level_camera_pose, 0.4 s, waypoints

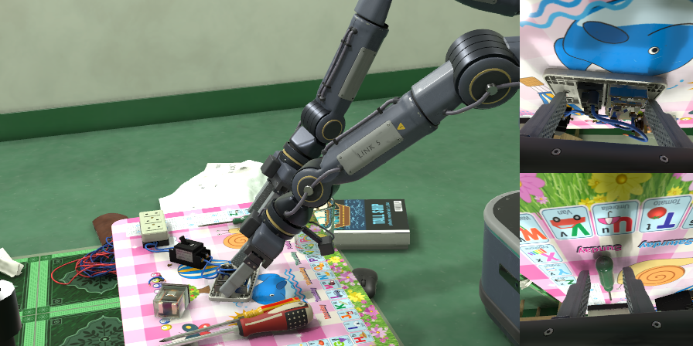R -41 703 1519, -61 79 -12, 20 0 -98, 36. L -80 699 1273, -64 76 10, -16 0 -99, 89. Camera 971, -2 38 93, 100 5 0
R490676630439579488520500402036 L480675568436576510484500401089

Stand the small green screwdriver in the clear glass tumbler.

R490676630440579487521500402030 L480676568437577510484500401089
